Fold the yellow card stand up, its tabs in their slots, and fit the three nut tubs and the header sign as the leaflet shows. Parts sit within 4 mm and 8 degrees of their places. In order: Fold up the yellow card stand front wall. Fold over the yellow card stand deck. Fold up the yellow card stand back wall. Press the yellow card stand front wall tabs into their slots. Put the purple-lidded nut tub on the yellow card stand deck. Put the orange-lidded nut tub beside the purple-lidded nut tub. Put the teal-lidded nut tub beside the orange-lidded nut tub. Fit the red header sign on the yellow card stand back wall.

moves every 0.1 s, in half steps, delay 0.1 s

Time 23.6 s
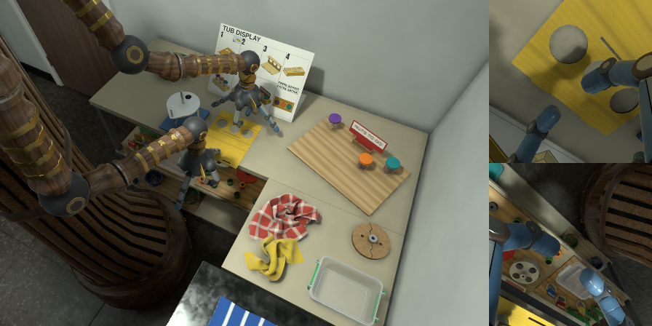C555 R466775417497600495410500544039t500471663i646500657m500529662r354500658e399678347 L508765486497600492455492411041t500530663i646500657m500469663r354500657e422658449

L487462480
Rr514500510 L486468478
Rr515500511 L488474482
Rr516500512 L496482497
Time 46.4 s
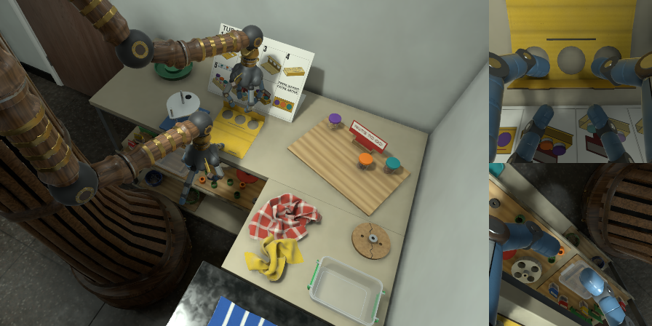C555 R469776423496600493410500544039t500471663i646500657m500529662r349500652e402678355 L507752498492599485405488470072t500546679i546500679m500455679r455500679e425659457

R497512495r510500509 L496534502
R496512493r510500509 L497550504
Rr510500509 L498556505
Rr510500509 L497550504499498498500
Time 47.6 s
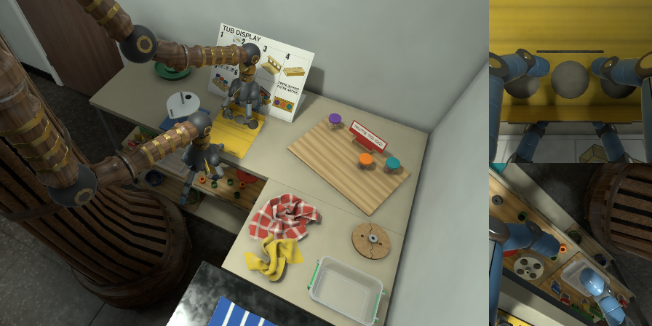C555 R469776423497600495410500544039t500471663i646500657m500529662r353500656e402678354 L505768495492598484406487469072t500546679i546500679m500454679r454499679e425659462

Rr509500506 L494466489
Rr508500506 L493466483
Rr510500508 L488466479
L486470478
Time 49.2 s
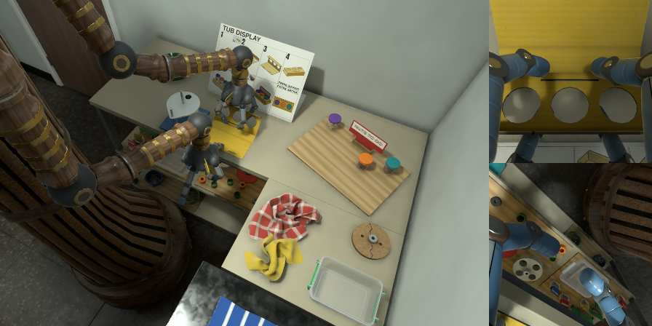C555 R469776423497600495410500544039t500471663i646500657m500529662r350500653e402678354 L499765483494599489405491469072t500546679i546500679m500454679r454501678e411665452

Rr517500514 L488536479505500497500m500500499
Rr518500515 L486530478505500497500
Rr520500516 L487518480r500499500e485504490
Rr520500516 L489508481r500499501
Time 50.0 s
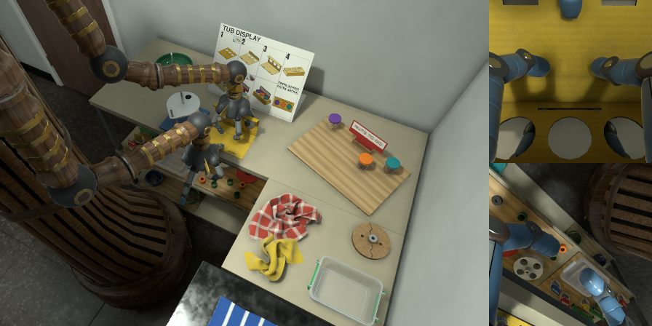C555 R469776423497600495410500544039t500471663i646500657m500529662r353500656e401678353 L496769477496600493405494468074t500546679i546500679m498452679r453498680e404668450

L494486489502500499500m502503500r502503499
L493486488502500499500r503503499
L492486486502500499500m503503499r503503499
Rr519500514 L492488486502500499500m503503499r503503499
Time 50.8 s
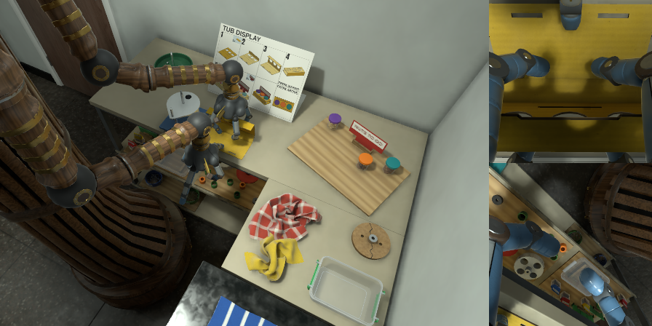C555 R469776423498600496410500544039t500471663i646500657m500529662r354500657e401678353 L494766474498600496405497468072t500546679i546500679m500454679r454500679e398670449

L508510519505502497500
Rr521500515 L509512520504500498500r502501500
L507514517505500497500r501500500
L502516512507500496500m499499500r499498500
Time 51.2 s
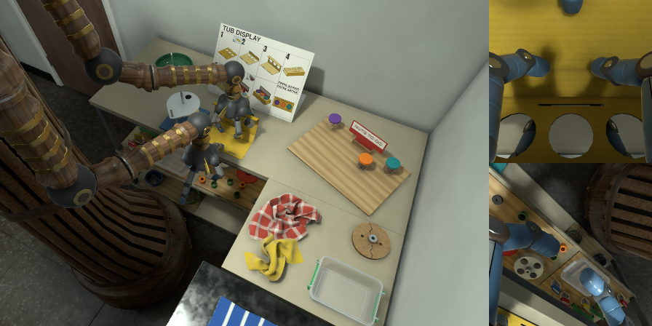C555 R469776423498600496410500544039t500471663i646500657m500529662r354500657e401678353 L497768478499600499405499468071t500546679i546500679m501456678r456502678e401669450

Rr521500516 L501516506509500495500r498498500
L499514503509500495500m499498500
Rr521500515 L498508501507500496500m499499500r498499501
Rr520500515
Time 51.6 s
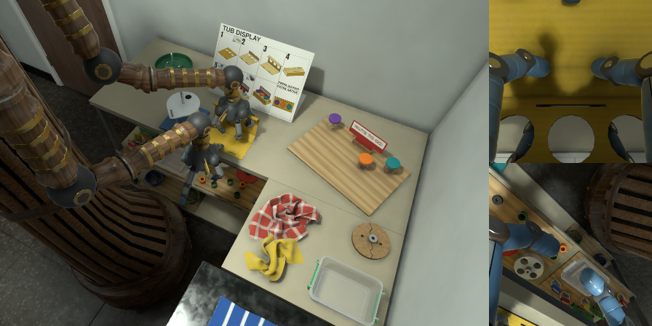C555 R469776423498600496410500544039t500471663i646500657m500529662r354500658e401678353 L497771479502600504405504469072t500546678i546500678m500454679r455500678e400669450

Lr500500501
Lr501500500
R495512491
R497502495 Li500500501
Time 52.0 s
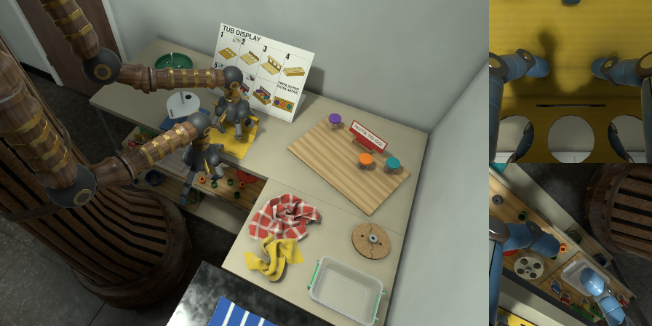C555 R469776423498600496410500544039t500471663i646500657m500529662r354500658e401678353 L497771479502600505405504469072t500546678i546500678m500454679r454500679e399670450

R496490497 Lt500500501
R494480494
R492476486r518501512 Lt500500501
R486486474r510501507
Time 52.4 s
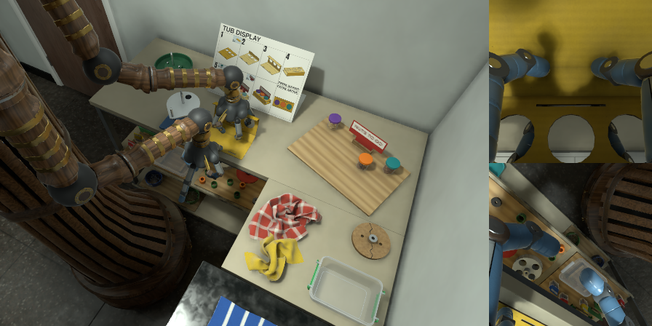C555 R468772422496600492410500544039t500471663i646500657m500529662r369500669e401678354 L497771479502600504405503469072t500546679i546500679m500454679r454500679e399670450

R481498465r500501500
R488508477r485500489
R494518494r485499489
R500516509r488499490
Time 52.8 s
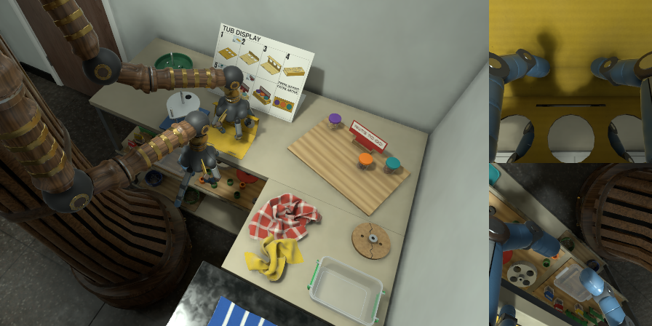C555 R466772417495599490410500544039t500471663i646500657m500529662r364501666e400678350 L497771479502600505405503469072t500545679i546500679m500454679r454500679e399670450

R503510514r493499494 L499508503
R502512508r496500496 Lt500501500
R498518496
R495516496r495500495 L498500505496500502500i501500501
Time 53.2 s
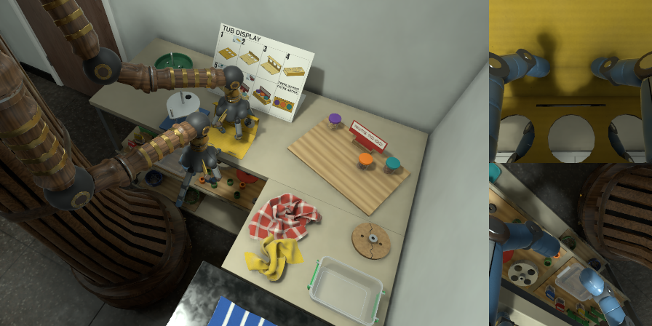C555 R466775418496600492410500544039t500471663i646500657m500529662r355500659e400678351 L497771479502600505405503469072t500546679i545500679m500454679r454500679e400669450

R497512499r495499495 L501490511489498506500
Rr494499494 L503476514489498504500
Rr496499496 L504462516490500503500i499500500e520490496
Rr496499496 L503450514493500504500i499500499e521488493
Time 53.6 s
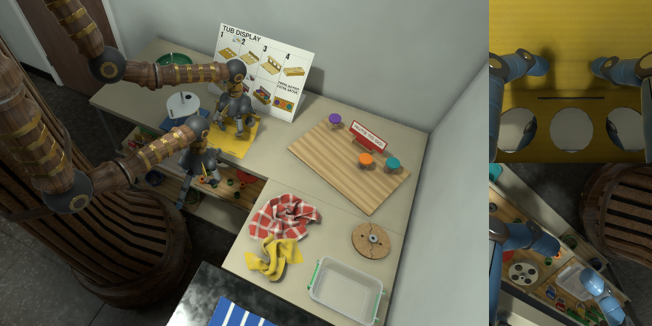C555 R466776418496600493410500544039t500471663i646500657m500529662r351500655e400678350 L498768481499600498405498468072t500546679i547500680m500454679r454500679e403668451

Rr497500496 L503442514493500504500e519490494
L502440512495500503500e518492495
Rr498500498 L503438510496500502500e514492492
Rr499500498 L501436506
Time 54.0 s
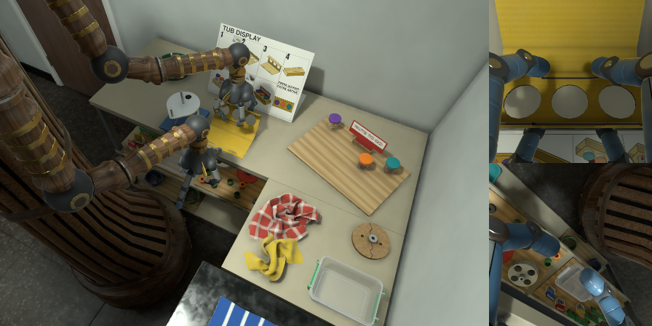C555 R466776418496600492410500544039t500471663i646500657m500529662r350500654e400678350 L499755484497600493405495468072t500546679i545500679m500454679r454500679e406667449

L501438506
Rr503500501 L506444519496500502500
Rr501500500 L514454533493500504500
Rr502500500 L517472539493500504500
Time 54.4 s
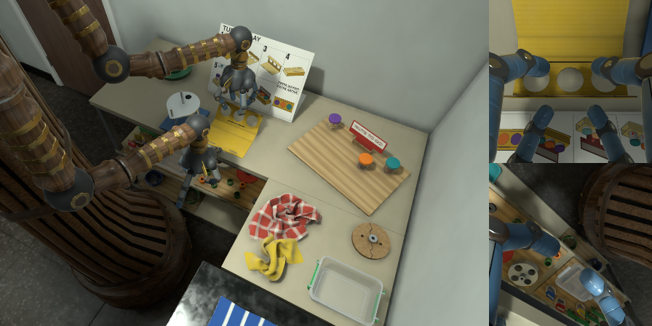C555 R467776419496600492410500544039t500471663i646500657m500529662r352499655e401678351 L500742487496600491405493468072t500546679i545500679m500454679r454500679e408666448

Rr502501501 L515484535495500503500
Rr502501501 L507492521
Rr503501502
hold
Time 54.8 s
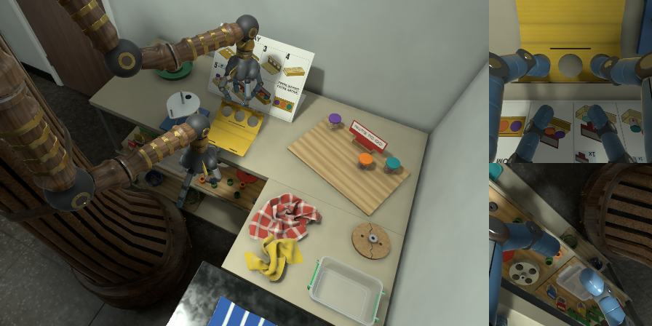C555 R467776419496600493410500545039t500471663i646500657m500529662r354500656e400678351 L504739493494599487405490469072t500546679i545500679m500454679r454500679e416662451

Rr504500503
hold
Rr504501504
Rr505501504
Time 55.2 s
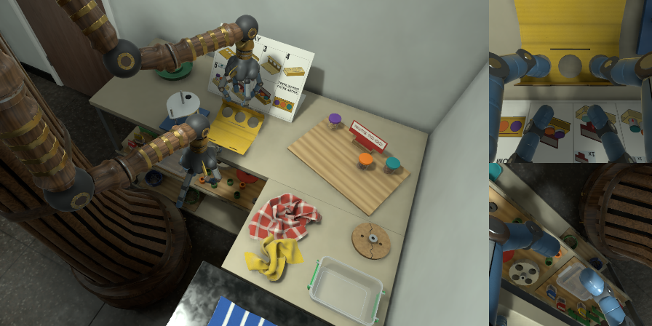C555 R467776419496600492411500545039t500471663i646500657m500529662r353500656e401678351 L503739493494599488405491469072t500546679i545500679m500454679r454500679e416662450

Rr506501506 L497500499
hold
L497500499
Rr505500505
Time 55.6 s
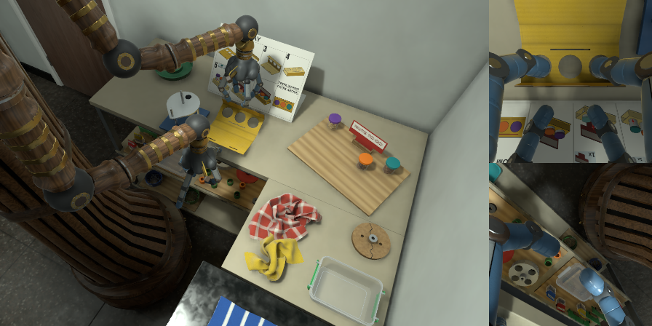C555 R467776418496600492411500545039t500471663i646500657m500529662r351500655e400678351 L503739492494599488405491469072t500546679i545500679m500454679r454500679e416662450

Rr506500506
Rr507500506
Rr507500506
R496504497r508500507 L500506504498500501500
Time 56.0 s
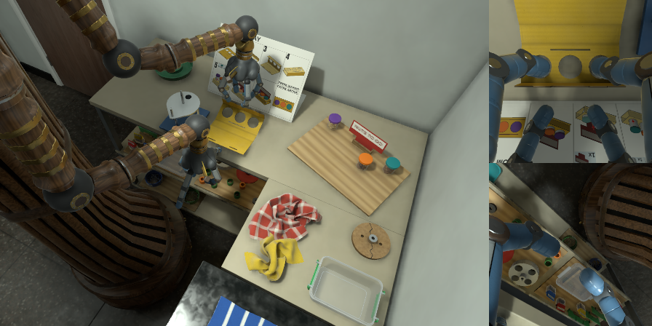C555 R467776418496600492410500545039t500471663i646500657m500529662r351500655e400678350 L503739492494599488405491469072t500546679i545500679m500454679r454500679e416662450

R493504492 L504522511
R491504487r509500508 L507542517498500501500
R491504484 L509560520498500501500
R492504486r512501510 L508570519498500501500e533486527
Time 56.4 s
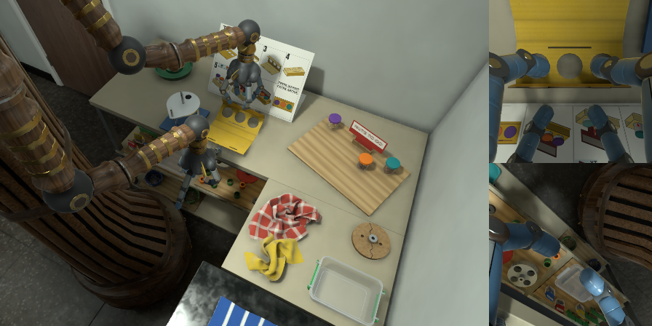C555 R466776417496600492410500545039t500471663i646500657m500529662r350500654e400678350 L505746495493599486406489469072t500546679i545500679m500454679r454500679e419661453

Rr512501511 L502574512497500499500e529488528
Rr513501511 L499568503
Rr514500512 L496556497
Rr514500512 L493542492
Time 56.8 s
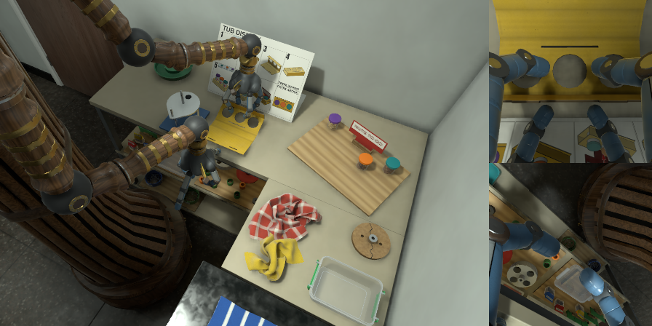C555 R466776417496600492410500545039t500471663i646500657m500529662r351500655e400678348 L506763497492598484406487469072t500546679i545500679m500454679r454500679e425659460

Rr514500512 L491528487
Rr515500512 L490512482
Rr515500513 L490496482500500500500
Rr516500513 L492486486
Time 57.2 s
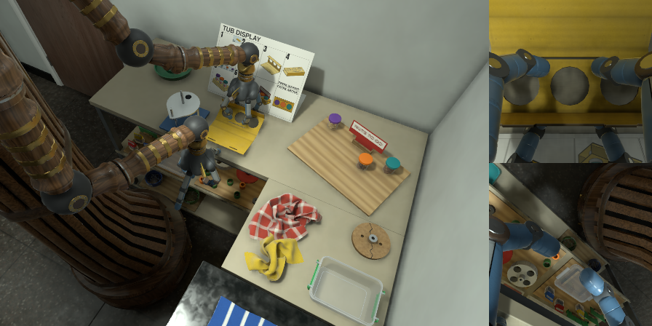C555 R466776417496600492410500545039t500471663i646500657m500529662r352500655e400678348 L504767494492599485406488469072t500546679i545500679m500454679r454500679e424660460

L493480492
Rr516500513 L494478494
L494478494
Rr516500513 L493482492
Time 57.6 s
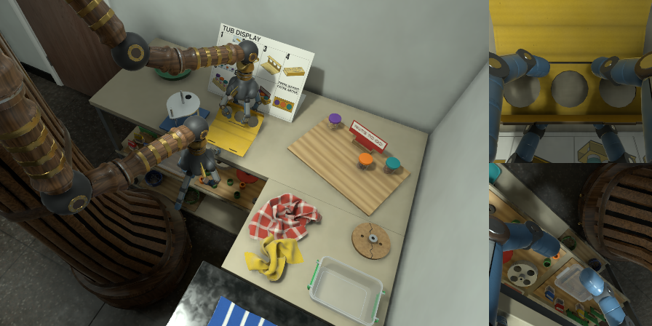C555 R466776417496600492410500544039t500471663i646500657m500529662r352500656e400678348 L503763492492599485406488469072t500546679i545500679m500454679r454500679e421661457

L494484489
Rr517501513 L493488488
Rr516501512 L491494484
Rr516501512 L490498485
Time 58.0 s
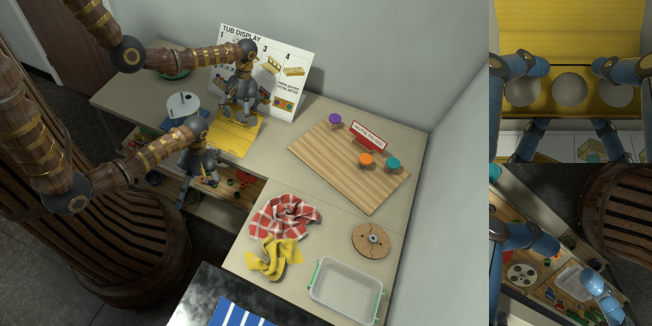C555 R466776417496600493410500544039t500471663i646500657m500529662r353500657e400678348 L502760489492599485406488469072t500546679i545500679m500454679r454500679e418662455

Rr517500513 L490498485
L491496487
hold
L501500502
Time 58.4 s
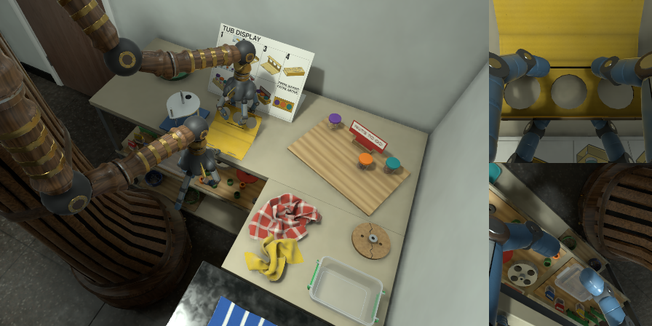C555 R466776417496600493410500544039t500471663i646500657m500529662r354500657e400678348 L501760487492599485406488469072t500546679i545500679m500454679r454500679e415663454

L504500511
L506496515
L506492515
L505480513502500499500e512492498
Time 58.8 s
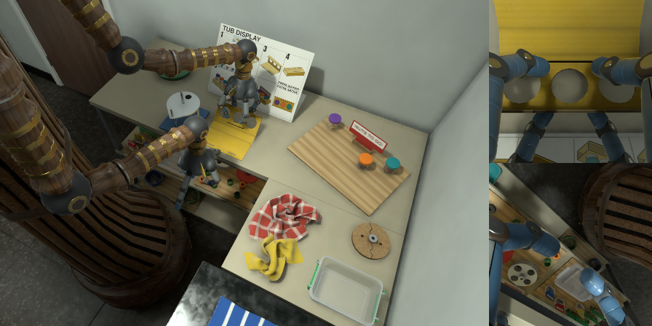C555 R466776417496600493410500544039t500471663i646500657m500529662r354500657e400678348 L502760489492598485406488469072t500546679i545500679m500454679r454500679e417663455

L502462512504500498500e503496489
Rr517500513 L503446510504500498500e499496487
L503436510504500498500
L506444515
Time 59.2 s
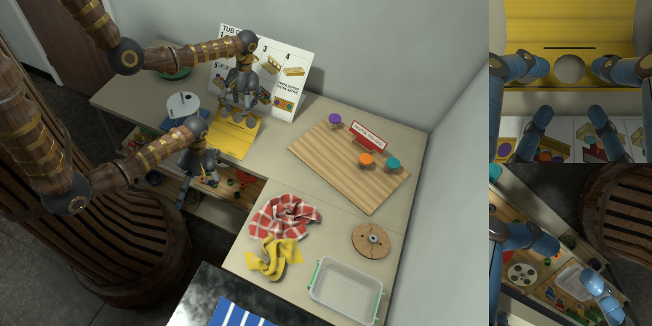C555 R466776417496600493410500544039t500471663i646500657m500529662r354500657e400678348 L503751492494599487406490469072t500546679i545500679m500454679r454500679e418662453

L509468525
Rr517501513 L510486526
L505494513
hold
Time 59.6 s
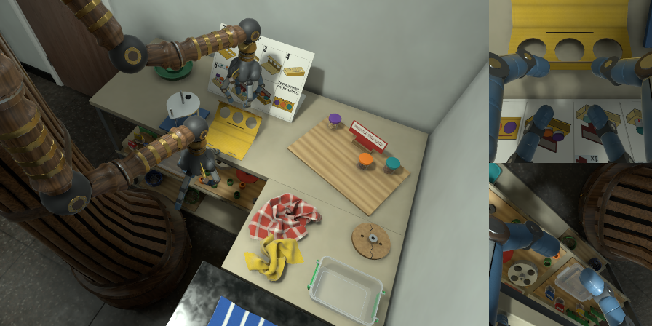C555 R466775417496600493410500544039t500471663i646500657m500529662r354500658e400678348 L506744497494599487406490469072t500546679i545500679m500454679r454500679e420661454

hold
hold
Rr516500513
L502502508
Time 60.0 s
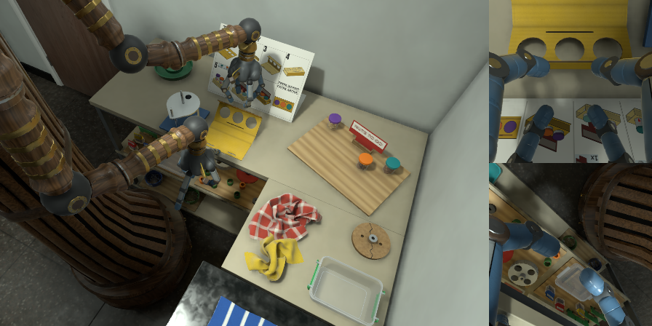C555 R466775417496600493410500545039t500471663i646500657m500529662r354500658e400678348 L506744497494599487406490469072t500546679i545500679m500454679r454500679e420661454

L511506524496500502500
Rr518500514 L516516537493500504500
Rr519500514 L520530544490500503500
L516546537494498501500
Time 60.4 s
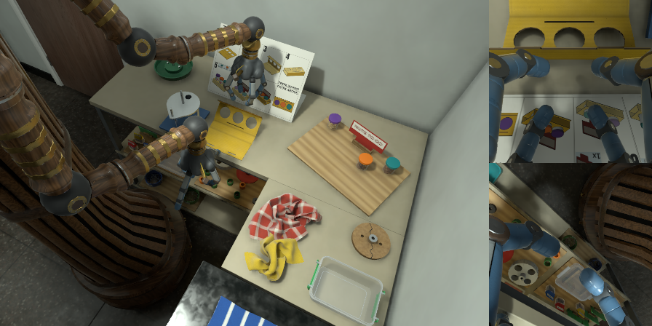C555 R466775417496600493410500544039t500471663i646500657m500529662r355500659e400678348 L508747502491598484406487469072t500546679i545500679m500454679r454500679e426658458

Rr518500513 L507556517
Rr516500511 L497554499500500500500
Rr514500510 L492544490
Rr513500509 L491526484
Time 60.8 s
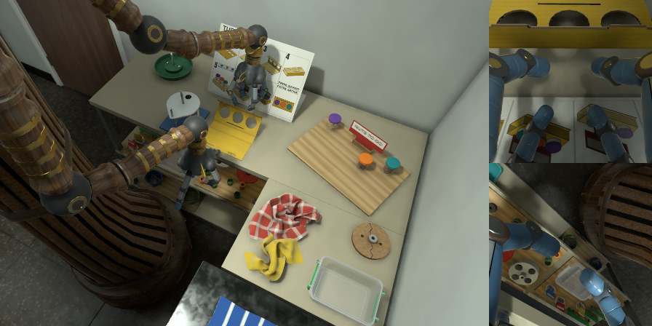C555 R466775417497600493410500544039t500471663i646500657m500529662r355500659e399678348 L510760505490598481406484469072t500546679i545500679m500454679r454500679e433654468

Rr513500510 L488498477
L483478468499500498500e484510466
L481472460496500500500
L477476458493500504500
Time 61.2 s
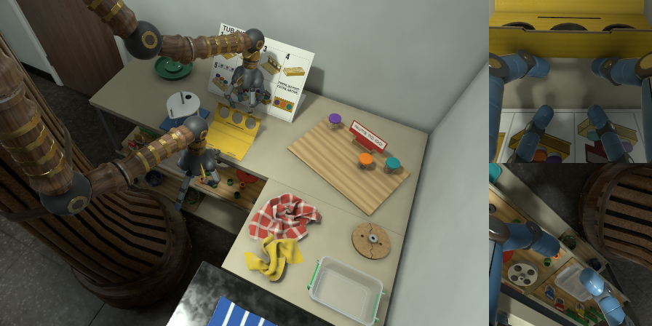C555 R465775417496600493410500544039t500471663i646500657m500529662r354500657e399678348 L507758500491598480406485469072t500546679i545499679m500454679r454500679e430656464

L476482456491500505500
L477486453489500506500
L476492452488500507500i501501501
Rr514501511 L476500452488500507500
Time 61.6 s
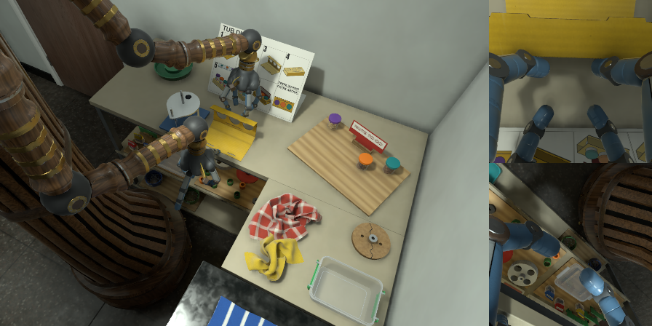C555 R465775417496600493410500544039t500471663i646500657m500529662r354500657e400678348 L503755490488596474407480470072t500546679i545499679m500454679r454500679e425658458

L475506454488502507500
L476514456486502508500
L479522461485500506500i500500499
L486528474485498506500
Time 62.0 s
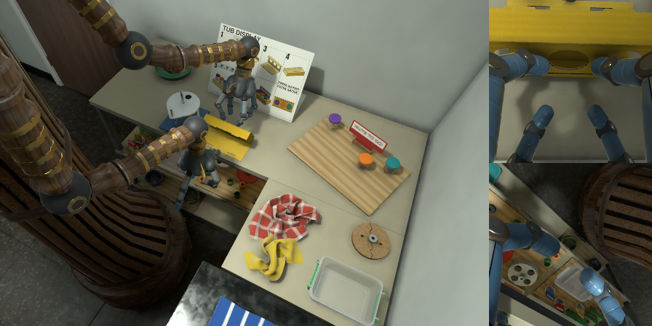C555 R466776416496600493410500544039t500471663i646500657m500529662r354500657e400678348 L497758479482591464408471474072t500546679i546500679m500454679r454500679e423659456

L494532489484500509500
L498534501483500507500
L500532504485500506500
L496524497490500503500
